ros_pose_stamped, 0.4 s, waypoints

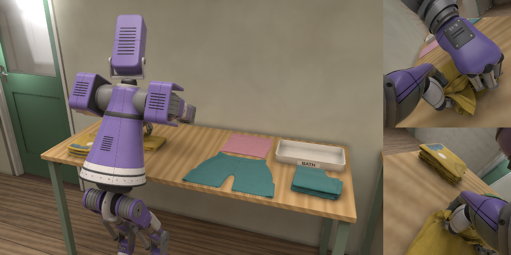R 402 186 26, 2 -13 -99, -8 99 -14, 5, tips 16 39 122, 21 59 125, 4 59 124, -13 56 122. L 504 198 38, 1 -5 -100, -9 99 -5, 27, tips 15 -26 124, 21 -67 125, 4 -68 125, -12 -68 122. Base. Camera -1122 -771 879, 85 34 -39, 37 -93 -1
right_pose: {position: {x: 0.4019, y: 0.1865, z: 0.0260}, orientation: {x: -0.042, y: 0.997, z: -0.068, w: 0.006}}
right_gripper: {position: 0.0047}
right_thumb: {thumb_x: 0.0162, thumb_y: 0.0393, thumb_z: 0.1222}
right_index: {index_x: 0.0213, index_y: 0.0586, index_z: 0.1248}
right_middle: {middle_x: 0.0042, middle_y: 0.0593, middle_z: 0.1241}
right_ring: {ring_x: -0.0127, ring_y: 0.0556, ring_z: 0.1217}
left_pose: {position: {x: 0.5041, y: 0.1985, z: 0.0381}, orientation: {x: -0.045, y: 0.999, z: -0.024, w: 0.003}}
left_gripper: {position: 0.0267}
left_thumb: {thumb_x: 0.0148, thumb_y: -0.0259, thumb_z: 0.1243}
left_index: {index_x: 0.0211, index_y: -0.0675, index_z: 0.1253}
left_middle: {middle_x: 0.0039, middle_y: -0.0678, middle_z: 0.1250}
left_ring: {ring_x: -0.0124, ring_y: -0.0675, ring_z: 0.1218}
base: {forward: 0.0000, left: 0.0000, turn_left: 0.000}

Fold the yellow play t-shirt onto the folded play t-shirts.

right_pose: {position: {x: 0.4021, y: 0.1863, z: 0.0254}, orientation: {x: -0.042, y: 0.997, z: -0.068, w: 0.006}}
right_gripper: {position: 0.0000}
right_thumb: {thumb_x: 0.0171, thumb_y: 0.0533, thumb_z: 0.1166}
right_index: {index_x: 0.0201, index_y: 0.0484, index_z: 0.1212}
right_middle: {middle_x: 0.0044, middle_y: 0.0551, middle_z: 0.1224}
right_ring: {ring_x: -0.0127, ring_y: 0.0551, ring_z: 0.1216}
left_pose: {position: {x: 0.5049, y: 0.2007, z: 0.0406}, orientation: {x: -0.045, y: 0.998, z: -0.044, w: 0.004}}
left_gripper: {position: 0.0597}
left_thumb: {thumb_x: 0.0148, thumb_y: -0.0099, thumb_z: 0.1243}
left_index: {index_x: 0.0211, index_y: -0.0845, index_z: 0.1253}
left_middle: {middle_x: 0.0039, middle_y: -0.0848, middle_z: 0.1251}
left_ring: {ring_x: -0.0124, ring_y: -0.0844, ring_z: 0.1218}
